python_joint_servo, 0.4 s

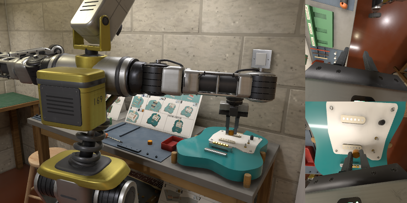R joints 81 82 -89 101 -92 82 16, 387 -435 108, 0 1 -100, 6 -100 -1, 21. L joints 112 92 -101 126 -84 99 110, 306 373 202, 0 0 -100, -97 26 0, 44. Torso joints 465. Base. Camera -687 -487 503, 90 34 -26, 36 -93 1
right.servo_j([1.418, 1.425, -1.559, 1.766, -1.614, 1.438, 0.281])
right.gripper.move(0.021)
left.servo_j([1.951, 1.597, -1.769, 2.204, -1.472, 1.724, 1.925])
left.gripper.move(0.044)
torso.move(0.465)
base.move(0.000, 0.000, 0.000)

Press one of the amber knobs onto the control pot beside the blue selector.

right.servo_j([1.375, 1.448, -1.548, 1.544, -1.590, 1.398, 0.035])
right.gripper.move(0.000)
